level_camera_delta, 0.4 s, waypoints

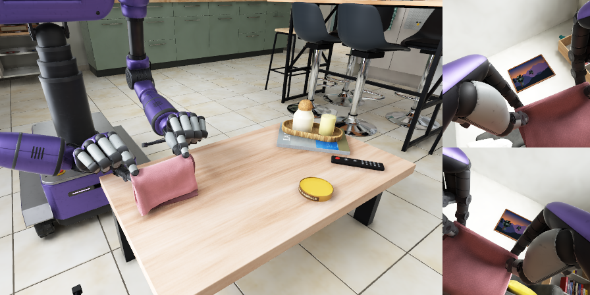R -260 467 691, 72 24 -66, 13 -97 -20, 0, tips 28 70 215, 28 100 218, 12 78 109, -18 75 98, -39 73 89. L -113 450 778, 30 24 -92, -14 97 21, 0, tips 28 -66 218, 29 -96 221, 11 -79 110, -18 -75 98, -39 -73 89. Camera 584, 0 48 88, 100 0 0

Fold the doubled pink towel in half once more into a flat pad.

R508496489500500500501t500511496i502487496m500500500r500501499l501500500 L510495483501500500500t501481494i503523492m500500500r500499499l501501501
